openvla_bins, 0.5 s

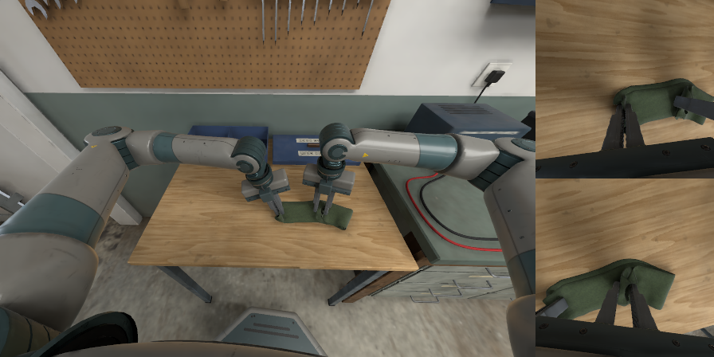R 177 100 593, 8 71 70, 91 23 -34, 22. L 39 108 604, 32 63 71, 94 -28 -17, 5. Base. Head 6 46. Camera 529, 0 -69 -73

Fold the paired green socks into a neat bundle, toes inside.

163 99 75 133 119 137 82 133 122 122 128 127 134 0 128 128 128 128 128
